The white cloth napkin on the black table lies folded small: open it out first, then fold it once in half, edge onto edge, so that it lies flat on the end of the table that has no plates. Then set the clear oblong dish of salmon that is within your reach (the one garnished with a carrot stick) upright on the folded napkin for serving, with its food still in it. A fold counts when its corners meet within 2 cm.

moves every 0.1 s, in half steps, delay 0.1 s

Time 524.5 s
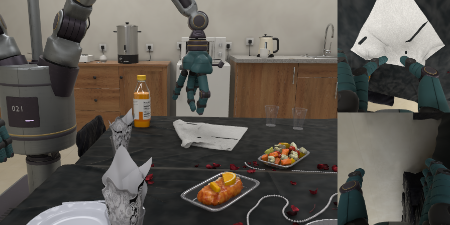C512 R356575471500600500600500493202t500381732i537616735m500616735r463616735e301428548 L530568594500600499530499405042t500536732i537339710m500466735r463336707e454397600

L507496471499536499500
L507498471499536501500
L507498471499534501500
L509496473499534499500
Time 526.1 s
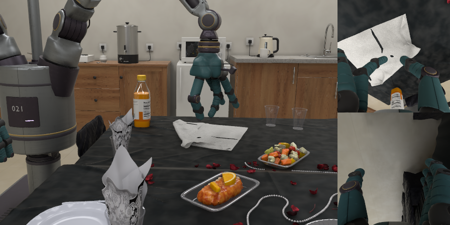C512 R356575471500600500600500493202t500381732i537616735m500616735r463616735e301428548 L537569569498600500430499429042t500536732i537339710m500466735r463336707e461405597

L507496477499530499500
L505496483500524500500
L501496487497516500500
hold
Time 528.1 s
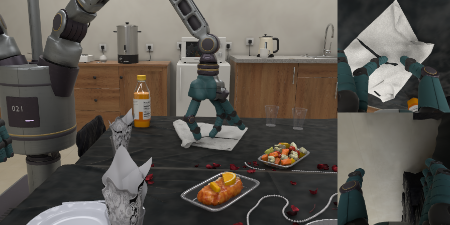C512 R356575471500600500600500493202t500381732i537616735m500616735r463616735e301428548 L537590572498600499414498449041t500536732i537339710m500467734r463336707e470417595

L497504500
L497504500
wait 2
L497500500
L497498500
Lm500499501
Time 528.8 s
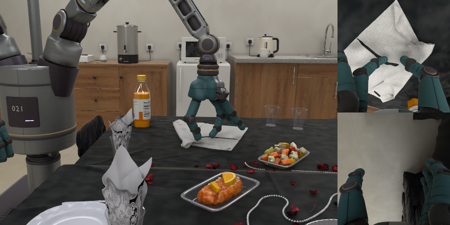C512 R356575471500600500600500493202t500381732i537616735m500616735r463616735e301428548 L537590572499600499414499449041t500536732i537339710m500466734r463336707e470417595

Lt500497500i500497497m500502501
Lt500494500m500504500
Lm500505500
Lt500495500m500505500
Lt500495500m500505500
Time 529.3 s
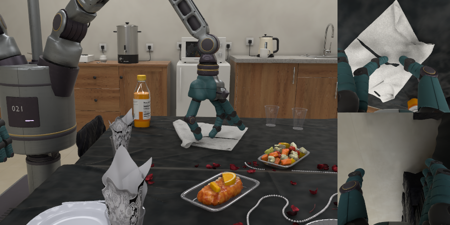C512 R356575471500600500600500493202t500381732i537616735m500616735r463616735e301428548 L537590572499600499414499449034t500532732i537341711m500469735r463336707e470417595

Lt500495500m500505500
Lt500495500m500505500
Lt500495500m500505500
Lt500495500m500505500
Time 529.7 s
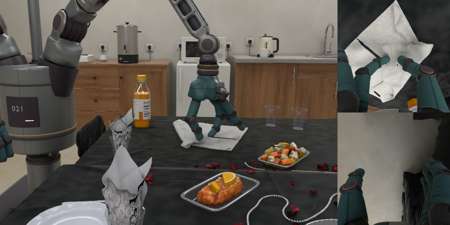C512 R356575471500600500600500493202t500381732i537616735m500616735r463616735e301428548 L537590572499600499414498449024t500527732i537341711m500475734r463336707e470417595

Lt500495500m500505500
Lt500494500m500505500
Lt500494500m500505500
Lt500494500m500505500
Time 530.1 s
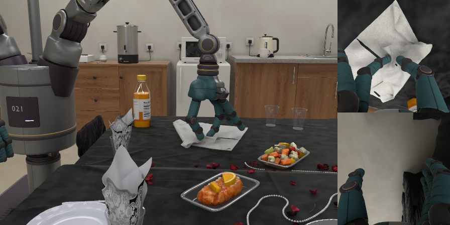C512 R356575471500600500600500493202t500381732i537616735m500616735r463616735e301428548 L537590571498600499414498449014t500522732i537341711m500479734r463336707e470417595

L500498503t500494500m500505500
Lt500494499m500505500
Lt500494499m500505500
Lt500494500m500505500
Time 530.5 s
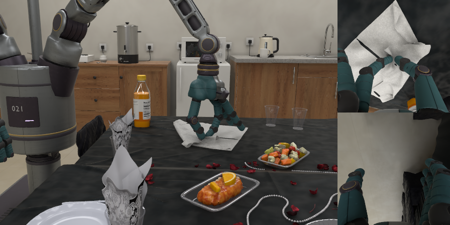C512 R356575471500600500600500493202t500381732i537616735m500616735r463616735e301428548 L537590572498600499414498449003t500517732i537341711m500485735r463336707e470417595

Lt500495500m500505500
Lt500499500m500506500
Lt500494497m500509496r500501501
Lt500482492i500499499m500525488r500506505
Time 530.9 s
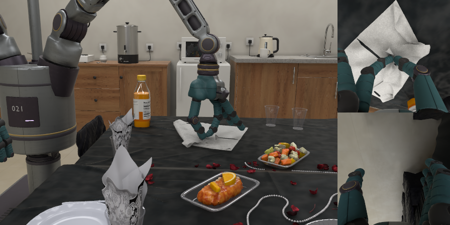C512 R356575471500600500600500493202t500381732i537616735m500616735r463616735e301428548 L537590572498600499414498449000t500514733i537341711m500487736r463336707e470417595

Lt500472486i500504503m500539478r500510508
Lt500469484i500509507m500544474r500510508
Li500509507r500510508
Li500506504m500543475r500510507
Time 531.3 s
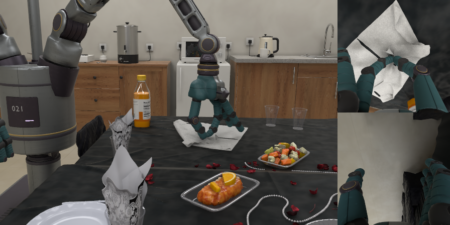C512 R356575471500600500600500493202t500381732i537616735m500616735r463616735e301428548 L537590572498600499414498449000t500511731i537352720m500489735r463346715e470417595

Lt500473486i500503502r500511507
Li500502501r500511507
Lr500511507
Lr500511506
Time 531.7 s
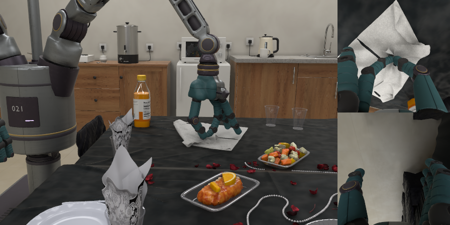C512 R356575471500600500600500493202t500381732i537616735m500616735r463616735e301428548 L537590572499600499414498449000t500511731i537361726m500489735r463359723e470417595

Lr500511506
Lr500509505
Lr500508504
hold
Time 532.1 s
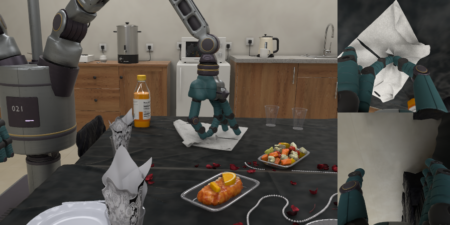C512 R356575471500600500600500493202t500381732i537616735m500616735r463616735e301428548 L537590572499600499414498449000t500511731i537363728m500489735r463370730e470417595

hold
Lr500502500
hold
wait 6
L483472492
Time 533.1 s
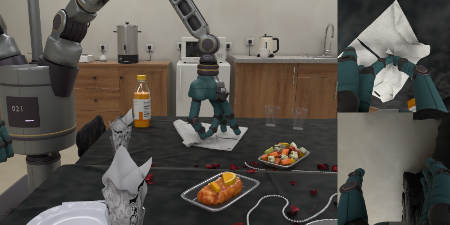C512 R356575471500600500600500493202t500381732i537616735m500616735r463616735e301428548 L537590572499600499414498449000t500511731i537364728m500489735r463376732e470417595

L470452486
L475456488
Li500495496
hold
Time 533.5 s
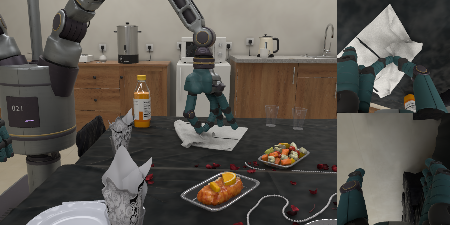C512 R356575471500600500600500493202t500381732i537616735m500616735r463616735e301428548 L533583570499600499414499449000t500511731i537364728m500489735r463376732e466411596

hold
hold
hold
hold
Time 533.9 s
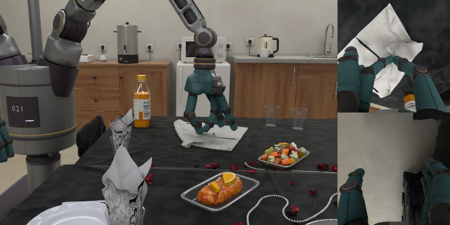C512 R356575471500600500600500494202t500381732i537616735m500616735r463616735e301428548 L533584570498600499414498449000t500511731i537366729m500489735r463376732e466412596

L483488498500508500500
L466482496500516500500
L447476492500524500500
L434474492500530500500
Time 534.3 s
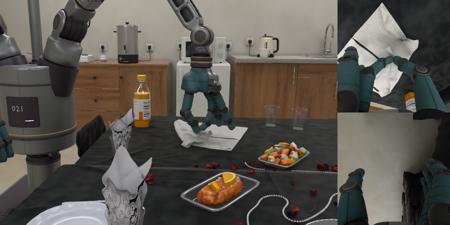C512 R356575471500600500600500493202t500381732i537616735m500616735r463616735e301428548 L527582569499600499409498459000t500511731i537367730m500489735r463376732e463407597

L429476492500534500500
L427482493501534501500
L428492496501534501500e486482509
L429498498501534501500e490486508
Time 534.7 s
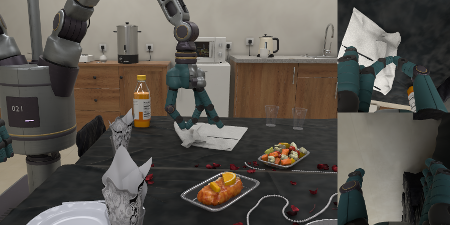C512 R356575471500600500600500493202t500381732i537616735m500616735r463616735e301428548 L514579567499600499402499480000t500510731i537367730m500489735r463376732e458401599

L431500499500534503500t500480490i500491494m500534482r500499500e489490503
L431502499500534503500i500490493r500496499e489494498
L434510502500534503500i500489493m500535481r500495498e494498495
L435514500500534503500t500481490i500493495m500532482r500502501e498502490
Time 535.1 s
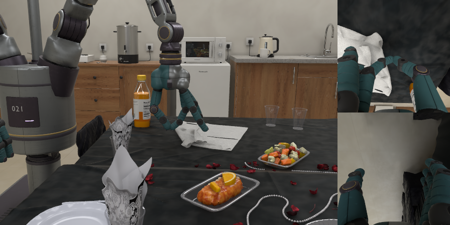C512 R356575471500600500600500493202t500381732i537616735m500616735r463616735e301428548 L500580566500600500400500505000t500510731i537365729m500489735r463373731e454397602

L438520503503534503500t500486492i500500499m500526486r500512505e501508487
L441522503501532501500t500490494i500505503m500520490e501510484
L448522504501524501500t500493495i500504502m500515492r500512505
L455518505500516503500t500498498i500501501m500507497r500512504
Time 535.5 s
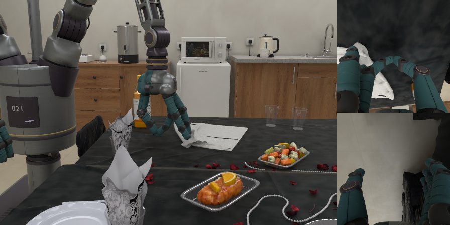C512 R356575471500600500600500493202t500381732i537616735m500616735r463616735e301428548 L487585567499600501404499530000t500511731i537371732m500489735r463383735e453396600

L465512506499510501500t500501500i500492495m500501499r500502500
L476508505499508501500t500499500i500483490m500502499r500485494
L486502503t500489496i500481488m500517492r500474489
Lt500478490i500489493m500533483r500478490
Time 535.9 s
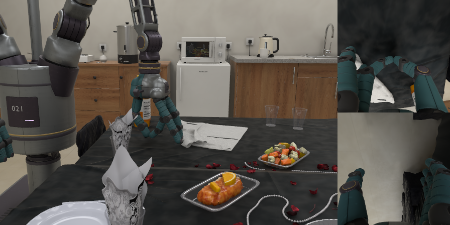C512 R356575471500600500600500493202t500381732i537616735m500616735r463616735e301428548 L481588567499600500407499537000t500513731i537361727m500488734r463380734e452397598

Lt500473486m500541476r500493496
Li500500499r500503502
Lt500474487i500501500m500541477r500507504
Li500501500r500506503
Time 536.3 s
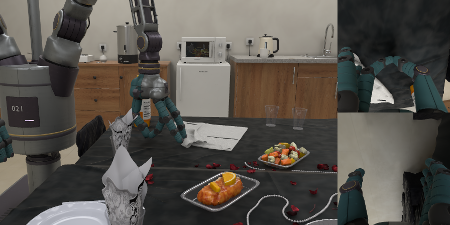C512 R356575471500600500600500493202t500381732i537616735m500616735r463616735e301428548 L481588567498600501407498537000t500510730i537361726m500489734r463370730e453397598

Lt500478490i500502501m500535481r500511505
Lt500474487i500498499m500542476
L499496504i500495497r500505502
Li500492495r500500499
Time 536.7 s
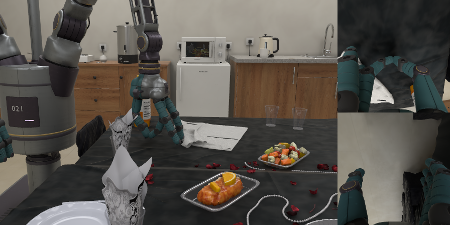C512 R356575471500600500600500493202t500381732i537616735m500616735r463616735e301428548 L481588567498600500407498537000t500510730i537366729m500489734r463379734e453397598

Lt500474487r500497499
Lr500497499
Lt500478488i500493495m500538479r500494498
Lt500493495i500487491m500519490r500480490
Lt500510500i500478484m500496498r500468481
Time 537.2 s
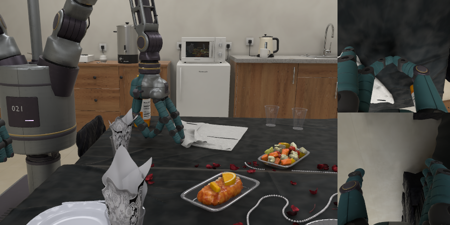C512 R356575471500600500600500493202t500381732i537616735m500616735r463616735e301428548 L481588568498600500407498537000t500510730i537362727m500489734r463374732e453397598

Lt500516501i500480485m500487500
Lt500514502i500488490m500487501r500480485
L499496501i500494495r500487489
Li500494494
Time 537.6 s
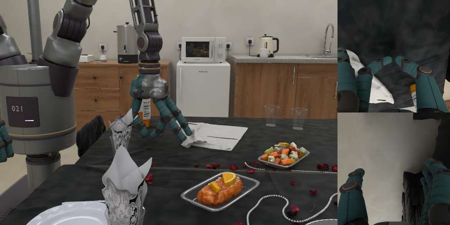C512 R356575471500600500600500493202t500381732i537616735m500616735r463616735e301428548 L481588568498600500407498537017t500524731i537346715m500478734r463342712e453397598

Li500493494
Li500494494
hold
Li500494494
Li500496497
hold
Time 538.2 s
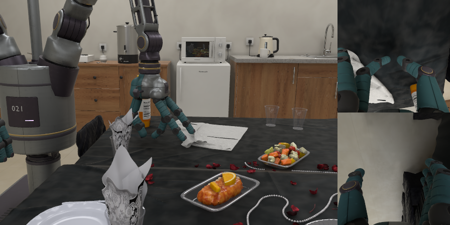C512 R356575471500600500600500493202t500381732i537616735m500616735r463616735e301428548 L481588568498600500407498537021t500526732i537345715m500476734r463336706e453397598

hold
L499482501i500494494
L499458501i500494494
L504438501t500497500i500494494m500504500
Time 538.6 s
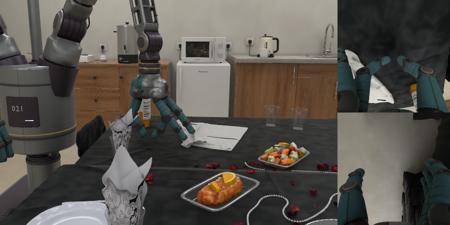C512 R356575471500600500600500493202t500381732i537616735m500616735r463616735e301428548 L481587568498600500407498537021t500526732i537342712m500476734r463336706e452397599

L516428504t500494498i500495495m500508498r500503503
L536426505t500498500i500493494m500501500r500499500
L560426509t500497499m500503499r500500501
L577428511t500491497i500497498m500512495r500506505
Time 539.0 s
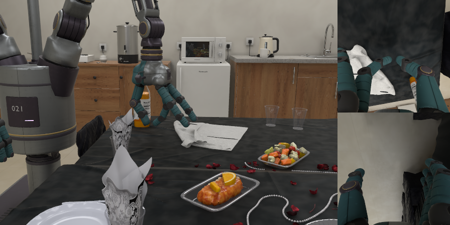C512 R356575471500600500600500493202t500381732i537616735m500616735r463616735e301428548 L484574568499600500407499537012t500522731i537343713m500481733r463337708e448389608

L584430512t500499500i500497497m500501500r500501500
L574438511t500495498i500502502m500507498r500503502
L558450507t500504502i500497497m500493504r500496496
L537468507t500504502r500491492
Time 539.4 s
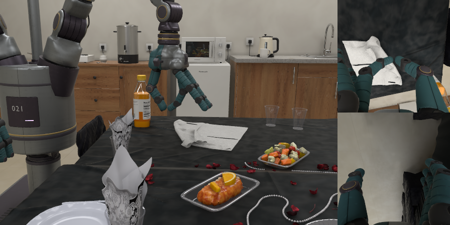C512 R356575471500600500600500493202t500381732i537616735m500616735r463616735e301428548 L502559570497600500407498537003t500518730i537338709m500487732r463345715e448386616

L516484504
Lm500497501
hold
Lr500494494
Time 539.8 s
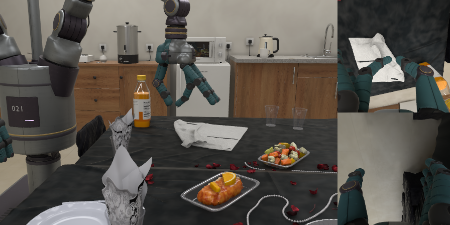C512 R356575471500600500600500493202t500381732i537616735m500616735r463616735e301428548 L505556570498600500407498537012t500522732i537336707m500481735r463340711e448386616

L504500501501498499500t500505500m500495500
L513508501501496499500t500511500m500489500
L524520497500492500500t500515500m500486500r500494494
L535532497499490499500m500489500
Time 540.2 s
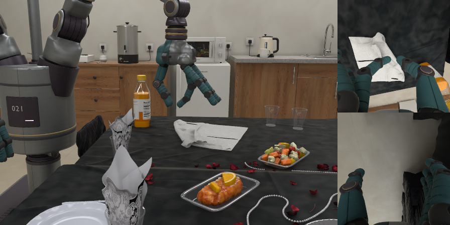C512 R356575471500600500600500493202t500381732i537616735m500616735r463616735e301428548 L507557570498600501407498536021t500526732i537336707m500476735r463340710e448387615

L541538497499488499500
L544538494499486499500
L544536494499486499500t500501500
L542538495499488499500
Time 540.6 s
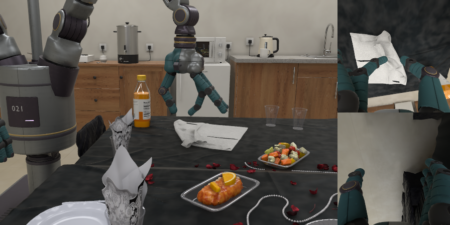C512 R356575471500600500600500493202t500381732i537616735m500616735r463616735e301428548 L515566569498600501404497527043t500537732i537336707m500466735r463340710e455394608

L541538497498488496500
L541538494498486496500
L537532495498488496500
L530524497497492497500
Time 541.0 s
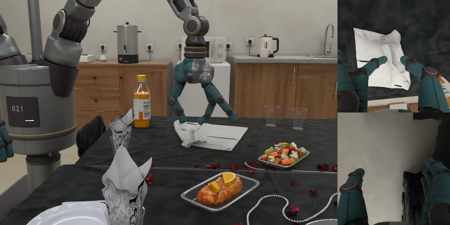C512 R356575471500600500600500493202t500381732i537616735m500616735r463616735e301428548 L524575567497600501402497518044t500538732i537336707m500465735r463340710e462403602

L517514499497494497500
hold
hold
hold
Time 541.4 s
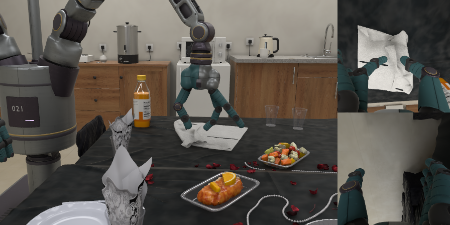C512 R356575471500600500600500493202t500381732i537616735m500616735r463616735e301428548 L529579567498600500401497513044t500538732i537336707m500465735r463340710e465407600

hold
L500514500500494500500
L503530500500486500500
L503542500500482500500
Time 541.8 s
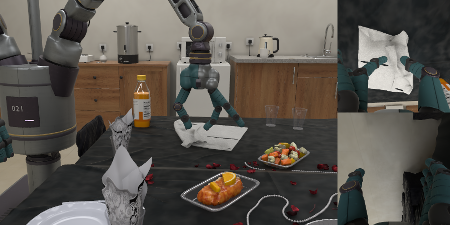C512 R356575471500600500600500493202t500381732i537616735m500616735r463616735e301428548 L529580566498600500401498511044t500538732i537336707m500465735r463340710e465408600

L503538500500482500500
L500528500499488499500
L499516501
L499504501
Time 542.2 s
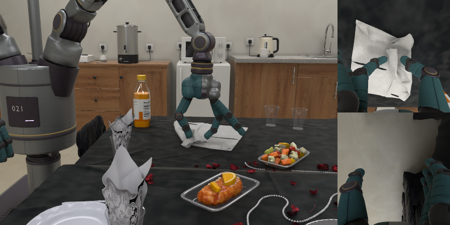C512 R356575471500600500600500493202t500381732i537616735m500616735r463616735e301428548 L530589566498600500400498499044t500538732i537336707m500465735r463340710e468414596

L497498503
hold
hold
hold
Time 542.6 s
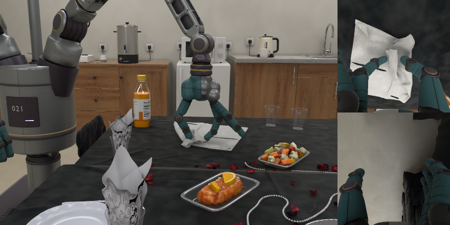C512 R356575471500600500600500493202t500381732i537616735m500616735r463616735e301428548 L530590566498600500400498499044t500538732i537336707m500465735r463340710e468414596

Lt500497500m500503500r500496496
L499496501t500495500m500505500
Lt500495500m500505500
Lt500495500m500505500
Lt500495500m500505500
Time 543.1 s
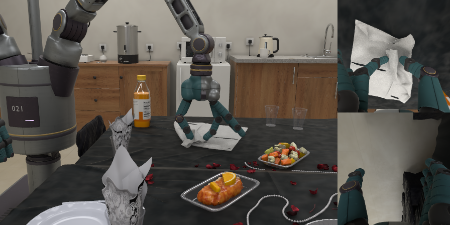C512 R356575471500600500600500493202t500381732i537616735m500616735r463616735e301428548 L530590566498600500400498499035t500533732i537336707m500470735r463341711e468414596

Lt500495500m500505500
Lt500495500m500505500
Lt500495500m500505500
Lt500495500m500505500
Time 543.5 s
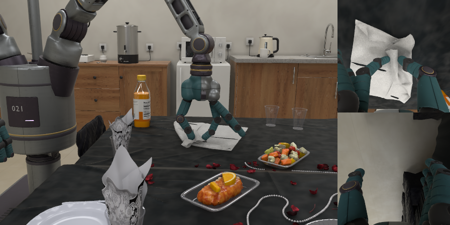C512 R356575471500600500600500493202t500381732i537616735m500616735r463616735e301428548 L530590566498600500400498499023t500528732i537336707m500476735r463341712e468414596

Lt500495500m500505500
Lt500495500m500505500
Lt500495500m500505500
Lt500495500m500505500
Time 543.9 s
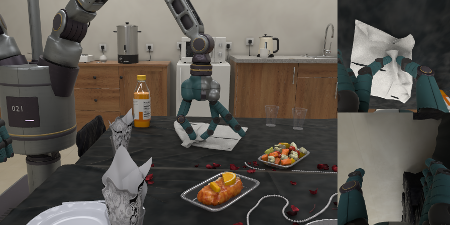C512 R356575471500600500600500493202t500381732i537616735m500616735r463616735e301428548 L530590566498600500400498499012t500522732i537336707m500482735r463341712e468414596

Lt500495500m500506500
Lt500495500m500506500
Lt500495500m500506500
Lt500495500m500506500
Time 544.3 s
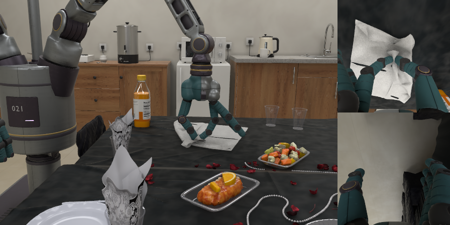C512 R356575471500600500600500493202t500381732i537616735m500616735r463616735e301428548 L530590566498600500400498499001t500517732i537336707m500487735r463341712e468414596

Lt500494500m500507499
Lt500498499m500505498
Lt500487494i500505504m500521490r500497497
Lt500476489i500510508m500537481r500502501
Lt500469484i500510508m500547472r500507505
Li500510508r500508506
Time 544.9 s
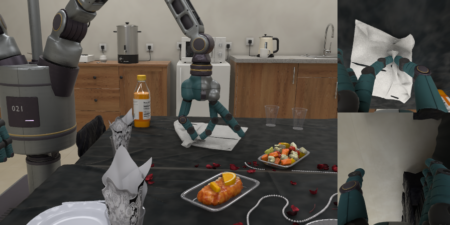C512 R356575471500600500600500493202t500381732i537616735m500616735r463616735e301428548 L530590566498600500400498499000t500516733i537341710m500488736r463344714e468414596

Li500510507r500505504
Li500511507m500547473r500502501
Li500511507
Li500511507r500501500
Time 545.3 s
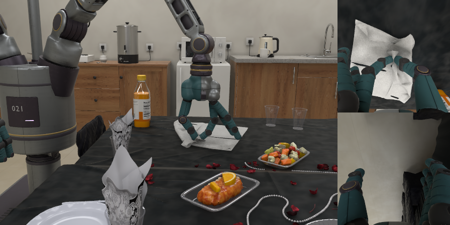C512 R356575471500600500600500493202t500381732i537616735m500616735r463616735e301428548 L530590566498600500400498499000t500515732i537353720m500488736r463357724e468414596

Li500511506
Li500511506
Li500511506
Li500509505
